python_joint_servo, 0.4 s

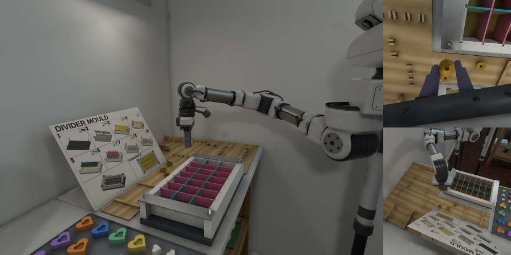R joints 51 100 -79 90 -80 100 -158, 780 -51 118, 1 0 -100, -31 95 0, 28. Torso joints 578. Base. Camera 401 711 397, 42 -88 -24, -91 -42 -3
arm.servo_j([0.896, 1.738, -1.382, 1.574, -1.404, 1.749, -2.752])
arm.gripper.move(0.028)
torso.move(0.578)
base.move(0.000, 0.000, 0.000)

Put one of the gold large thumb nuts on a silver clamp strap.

arm.servo_j([0.949, 1.729, -1.362, 1.684, -1.389, 1.755, -2.797])
arm.gripper.move(0.000)
